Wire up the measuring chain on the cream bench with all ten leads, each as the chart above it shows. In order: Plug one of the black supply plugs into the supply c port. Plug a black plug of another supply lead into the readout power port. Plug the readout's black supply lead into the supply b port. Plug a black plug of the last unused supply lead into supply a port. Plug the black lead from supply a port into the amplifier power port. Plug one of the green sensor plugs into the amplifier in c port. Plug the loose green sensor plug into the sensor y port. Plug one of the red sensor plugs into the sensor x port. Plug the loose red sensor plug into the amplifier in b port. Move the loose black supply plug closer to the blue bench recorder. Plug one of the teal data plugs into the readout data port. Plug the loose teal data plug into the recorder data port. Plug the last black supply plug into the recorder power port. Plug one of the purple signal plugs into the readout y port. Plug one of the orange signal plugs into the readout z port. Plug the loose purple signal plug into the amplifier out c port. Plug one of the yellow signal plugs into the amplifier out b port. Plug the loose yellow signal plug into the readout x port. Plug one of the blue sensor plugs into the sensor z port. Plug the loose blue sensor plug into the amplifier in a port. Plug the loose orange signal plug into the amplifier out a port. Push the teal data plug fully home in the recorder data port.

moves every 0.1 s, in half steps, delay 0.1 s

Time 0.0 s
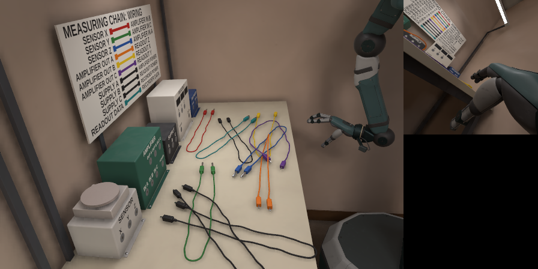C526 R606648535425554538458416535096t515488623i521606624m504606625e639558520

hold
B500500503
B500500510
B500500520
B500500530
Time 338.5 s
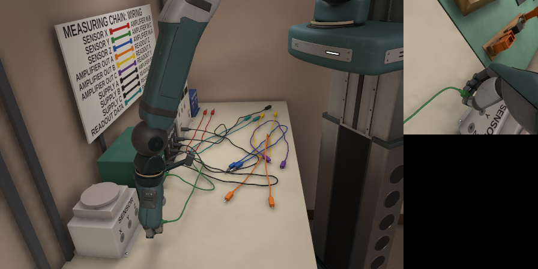C526 R460628393490585552485551415009t513534624i524557625m507559626e508495414

R497502501t502512496
Rt502511497
Rt503512497
R497500501500502500500t503514496
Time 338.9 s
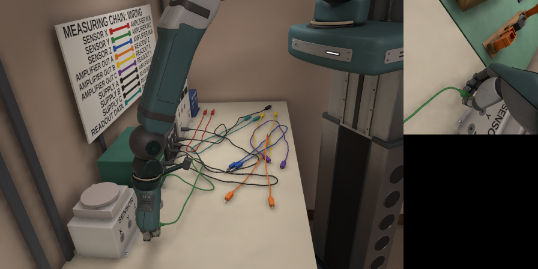C526 R459629394490585552485550415009t513533624i524557625m507559626e508495414

R490498503500506500500
R486496503499508497500t502513496
R483494504499510497500
R483496504498508499500
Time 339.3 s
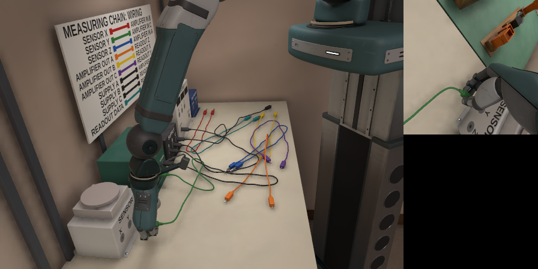C526 R457629394493585552482551416009t513534624i524557625m507559626e507496415

R486498503500504500500
R489500502
R489500500
R492500499
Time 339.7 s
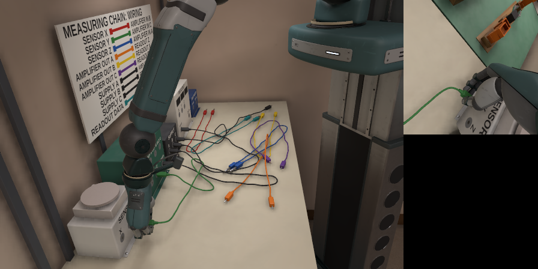C526 R454628395494585552479550416009t513534624i524557625m507559626e506498416

R494500500
R493500502
hold
hold
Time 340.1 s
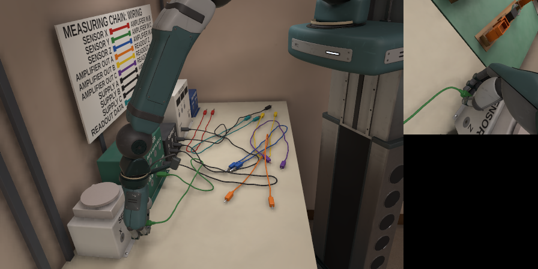C526 R453628395494585552479550416009t513534624i524557625m507559626e506499416

hold
R496500499t504517495i498493498m499491496
R492500499t506528489i497488495m498485493
R489500500t507537482i496483492m498481490
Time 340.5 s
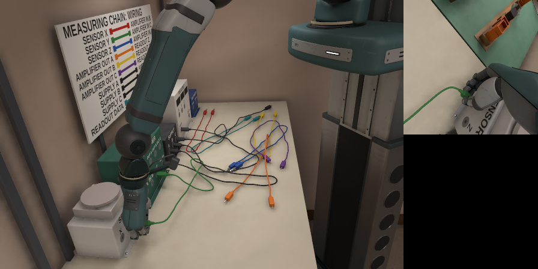C526 R452629395495585553479551416008t513534624i523557625m507559626e506499416

R487500501t507537481m498480489
R481498504i498481491m499479489
R477496504
R480498503
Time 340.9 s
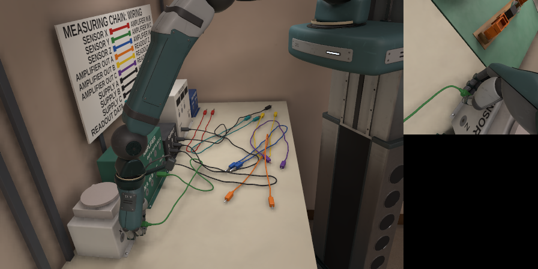C526 R450629395495585553479551416007t516535624i529556625m510558626e506501417

R480498501t503537481i491482491m495481490
R476498502
R473498503500500500500
R471496502i489480491
